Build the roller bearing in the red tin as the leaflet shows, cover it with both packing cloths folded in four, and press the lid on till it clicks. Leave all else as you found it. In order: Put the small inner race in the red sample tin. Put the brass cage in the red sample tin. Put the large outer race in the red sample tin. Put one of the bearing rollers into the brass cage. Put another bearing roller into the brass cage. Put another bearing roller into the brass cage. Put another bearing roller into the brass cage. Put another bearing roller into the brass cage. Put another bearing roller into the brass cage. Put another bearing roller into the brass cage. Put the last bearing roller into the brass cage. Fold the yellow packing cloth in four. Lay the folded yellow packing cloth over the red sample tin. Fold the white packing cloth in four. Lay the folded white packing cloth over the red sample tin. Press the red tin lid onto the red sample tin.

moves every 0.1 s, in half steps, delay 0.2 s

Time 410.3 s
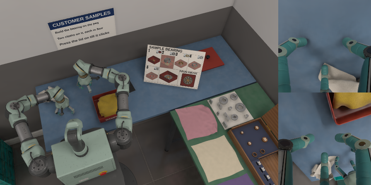C558 R410860485500600500451500413050t500467647i529517647m472516647e476806460 L370888455500600501424500435082t500549647i543475646m457475647e328800406

L496474511498510499500t500497500i498501500m502502500
L497476514500518500500t500495499i495503499m505503499
L494480517500528500500t500501501i502498501m498499501
L492486521500536500500t500497501i499501501m501501501
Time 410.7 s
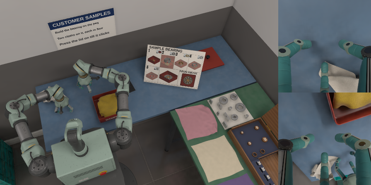C558 R410860485500600500451500413050t500467647i529517647m472516647e476806460 L369885457500600500421500439067t500542646i536480646m464480646e328798406

L491488524500540500500t500496500i495503500m505503500
L491490524500542500500t500497500i498501500m503501500
L490490526500540500500t500496499i495503499m505503499
L490492526500540500500t500490498i489506497m511506497
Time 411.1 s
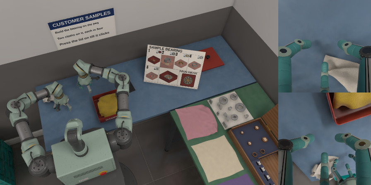C558 R410860485500600500451500413050t500467647i529517647m472516647e476806460 L368883460500600500411500454061t500539647i533481646m467481646e330798407

L490492526500540500500t500499500i498501500m502501500
L493494525500542500500t500494499i492504498m508504498
L492498527500540500500t500500501i502499502m498499502
L492502527500536500500t500496500i496502500m504502500
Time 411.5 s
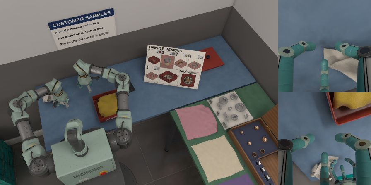C558 R410860485500600500451500413050t500467647i529517647m472516647e476806460 L366882466500600499402500479047t500533646i527485645m474485645e333798409

L490506526500530500500t500500501i502499502m498499502
L491508524502526501500t500497499i496503499m505503499
L493508519502520501500t500501501i502499501m498499501
L495508513502514501500
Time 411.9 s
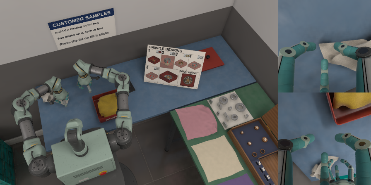C558 R410860485500600500451500413050t500467647i529517647m472516647e476806460 L365883470500600499400500498043t500530646i525485646m475485646e336800411

L498504506500508500500
hold
hold
hold
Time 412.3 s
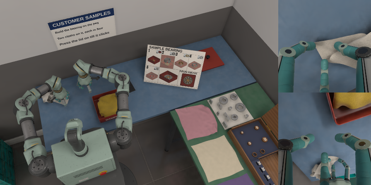C558 R410860485500600500451500413050t500467647i529517647m472516647e476806460 L364885473500600499400500505046t500531647i527485647m474485647e337801412

L498498499
L498500499
L497504503
L496508505
L496508505
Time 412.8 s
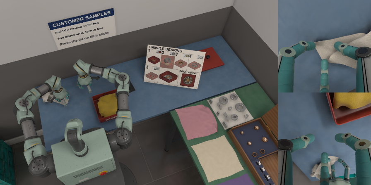C558 R410860485500600500451500413050t500467647i529517647m472516647e476806460 L364885473500600499400500505046t500531647i527485647m474485647e338802412

L497506503
hold
hold
hold
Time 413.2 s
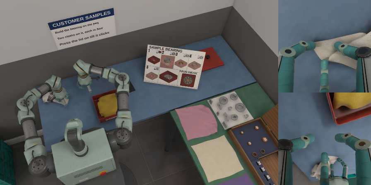C558 R410860485500600500451500413050t500467647i529517647m472516647e476806460 L363887474500600499400500505046t500531647i527485647m474485647e338803412

hold
L500500496
L500504496
L500508496
L501508496
L501508498
L501510496
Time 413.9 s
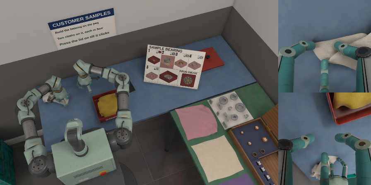C558 R410860485500600500451500413050t500467647i529517647m472516647e476806460 L363888474500600499400500505046t500531647i527485647m474485647e338804412

L500508496
hold
L500506496m498499500
hold
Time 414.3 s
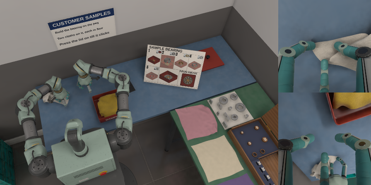C558 R410859485500600500451500413050t500467647i529517647m472516647e476806460 L363888474500600500400500505046t500531647i527485647m474485646e339805412

Lt500499500
hold
Lm498500501
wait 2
Lt500497499i497502499m502501500
Lt500491497i489506496m509506497
Lt500486495i483510493m516510493
Lt500487495i484509493m516509493
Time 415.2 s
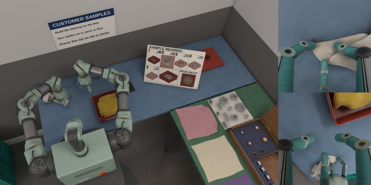C558 R410860485500600500451500413050t500467647i529517647m472516647e476806460 L363888474500600500400500505039t500527646i523487645m476486645e339805413

Lt500488496i486508494m514508494
L501500496t500495500i494503499m506503499
L501502496t500500502i501500502m499500502
L499504497t500503503i503498503m497498504
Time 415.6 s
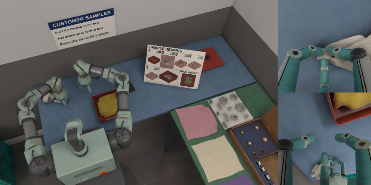C558 R410860485500600500451500413050t500467647i529517647m472516647e476806460 L363889474500600499400500505006t500513641i508496639m491495639e339805413

L499506497t500503503i504497504m496497504
Lt500504503i504497503m496497503
Li503497503m496497503
Li504498503
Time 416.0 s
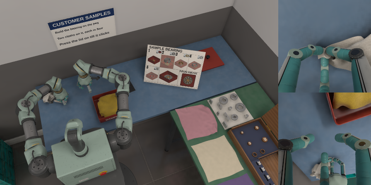C558 R410859485500600500451500413050t500467647i529517647m472516647e476806460 L363889474500600499400500505009t500513642i511494643m489494642e339805413

L501506496t500505503i504497502m496498502
Lt500507504i506496503m494497503
Lt500510503i508495503m492496503
L500506496t500510503i508495503m492495503
Lt500511503i508495503m492495503
L498506495t500509503i508495503m492495503
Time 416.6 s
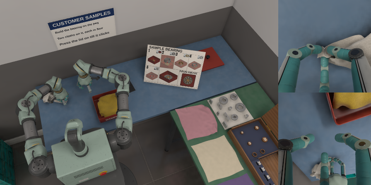C558 R410860485500600500451500413050t500467647i529517647m472516647e476806460 L363889474500600500400500505018t500517644i515492644m485491644e339805413

Lt500502501i500499501m499500501
Lt500495499i493504498m506504498
L500506496t500489496i486508494m514508494
Lt500486494i483510490m517510491
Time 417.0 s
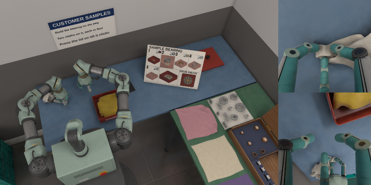C558 R410860485500600500451500413050t500467647i529517647m472516647e476806460 L363888474500600500400500505027t500522645i518490646m482489645e339805413

Lt500488495i484509491m516509491
L501500496t500493498i490505495m510505495
L501502496t500496499i493503497m507503497
Lt500497500i495502498m505502498
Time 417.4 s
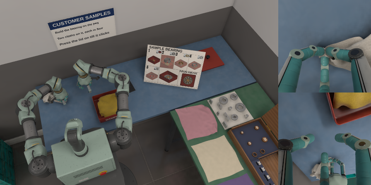C558 R410860485500600500451500413050t500467647i529517647m472516647e476806460 L363889474500600499400500505003t500511642i508496641m492496641e339805413

Lt500500501i498500500m502501500
L501506496t500502502i500499501m500499501
Lt500498500i496502499m504502499
hold
L501506496t500493497i490505494m510506494
Lt500489495i485508491m515508491
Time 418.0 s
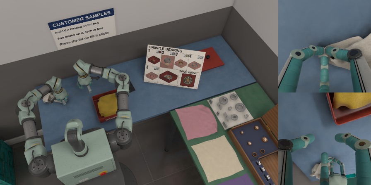C558 R410860485500600500451500413050t500467647i529517647m472516647e476806460 L363889474500600500400500505003t500510643i508496643m492495643e339805413

Lt500488494i484509489m516509489
Li484509489
Lt500488494m516509489
hold
hold
Li484509489
hold
L502504494
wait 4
L501496496
hold
L501486496
L500476496i483510489
L500462496
L500454496
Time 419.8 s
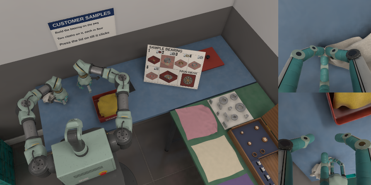C558 R410860485500600500451500413050t500467647i529517647m472516647e476806460 L363889474500600499400500505003t500510643i508496643m492495643e339805413

L500446496t500488493
L498438495502502501500m517510488
L496432492503512503500
L497428490507526505500
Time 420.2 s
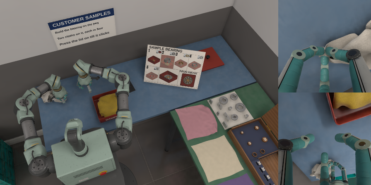C558 R410860485500600500451500413050t500467647i529517647m472516647e476806460 L363882474500600499400500505002t500510643i507496643m492496643e338800412

L497422490509534505500
L496416488509536505500t500487493
L494410487509534505500
L493410485509534505500
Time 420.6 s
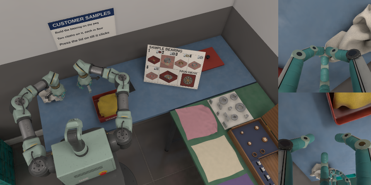C558 R410860485500600500451500413050t500467647i529517647m472516647e476806460 L362869473498600503402497519002t500510643i507496643m492496643e335789408

L492410486509532505500
L494410487509534505500
L496410488508532507500i483510488
L499408487508532507500
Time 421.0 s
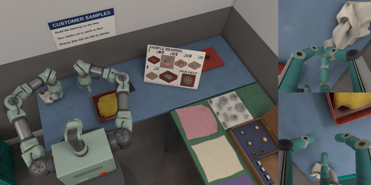C558 R410860485500600500451500413050t500467647i529517647m472516647e476806460 L361855471496599509407493537002t500510644i507496643m492496643e332779403

L500408487510532508500
L503408486512534509500
L507410486513536511500
L511412483514536514500
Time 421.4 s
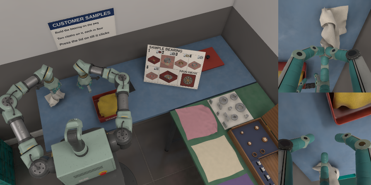C558 R410860485500600500451500413050t500467647i529517647m472516647e476806460 L361842470494599514415487551002t500510644i507496643m492496643e331772399

L514412484513536516500
L517412483513536516500
L517412483514536514500
L515412482514536514500
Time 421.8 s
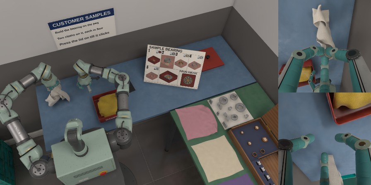C558 R410860485500600500451500413050t500467647i529517647m472516647e476806460 L362825468490596525431476568002t500510644i507496643m492496643e332761392

L515412482516536514500
L515410482516536514500
L515412482514534514500
L513416481514532514500
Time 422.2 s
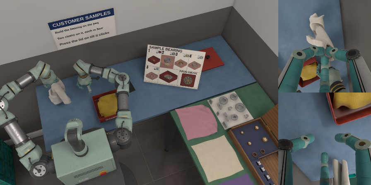C558 R410860485500600500451500413050t500467647i529517647m472516647e476806460 L365811466489593535449464578002t500510644i507496643m492496643e332753386

L513424483512530513500
L513430483512528513500
L511438487511526510500
L511446487509522510500
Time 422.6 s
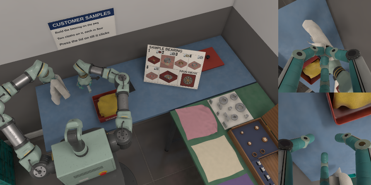C558 R410860485500600500451500413050t500467647i529517647m472516647e476806460 L367797463489589544467455583002t500510644i507497643m492496643e332747380

L510454489506518507500
L508462490506514507500
L505472493505510504500
L504480495
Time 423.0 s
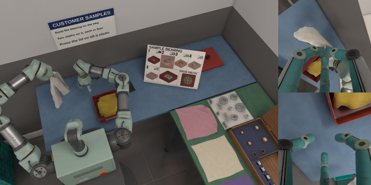C558 R410860485500600500451500413050t500467647i529517647m472516647e476806460 L369788462490586550480449584002t500510644i507497643m492496643e332745376

L501488496502504501500
hold
hold
hold
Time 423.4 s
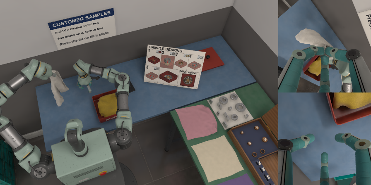C558 R410860485500600500451500413050t500467647i529517647m472516647e476806460 L369786462491585552484447584002t500510644i507497643m492496643e332744375

hold
hold
hold
hold
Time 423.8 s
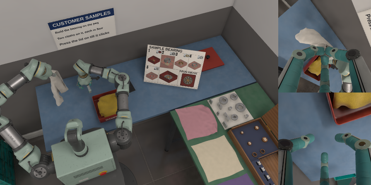C558 R410860485500600500451500413050t500467647i529517647m472516647e476806460 L369785462491585552485447584002t500510644i507497643m492496643e332744375

hold
hold
hold
hold
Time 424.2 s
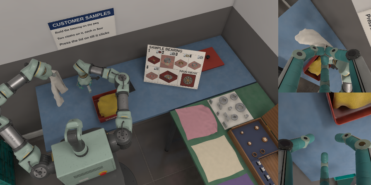C558 R410860485500600500451500413050t500467647i529517647m472516647e476806460 L369785462491585552485447584002t500510644i507497643m492496643e332744375

hold
hold
hold
hold
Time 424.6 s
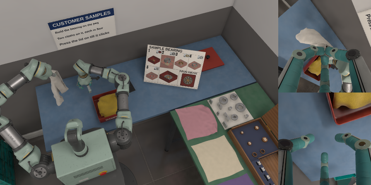C558 R410860485500600500451500413050t500467647i529517647m472516647e476806460 L369785462491585552484447584002t500510644i507497643m492496643e332744375

hold
hold
hold
hold
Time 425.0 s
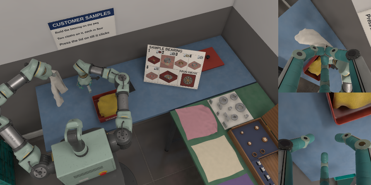C558 R410860485500600500451500413050t500467647i529517647m472516647e476806460 L369785462491585552484447584002t500510644i507497643m492496643e332744375

hold
hold
hold
hold
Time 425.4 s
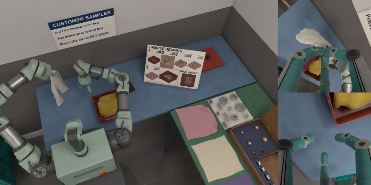C558 R410860485500600500451500413050t500467647i529517647m472516647e476806460 L369785462491585552485447584002t500510644i507497643m492496643e332744375

hold
hold
hold
hold
hold
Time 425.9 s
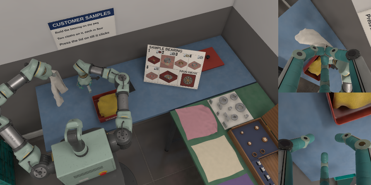C558 R410860485500600500451500413050t500467647i529517647m472516647e476806460 L369785462491585552484447584002t500510644i507497643m492496643e332744375

hold
hold
hold
hold
hold
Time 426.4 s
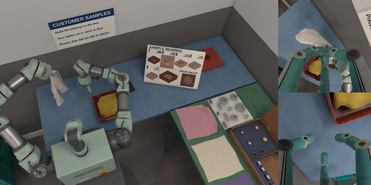C558 R410860485500600500451500413050t500467647i529517647m472516647e476806460 L369785462491585552484447584002t500510644i507497643m492496643e332744375

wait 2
R501496496501498503500
R503494497500498506500
R503490497500496513500
R505486498499492519500
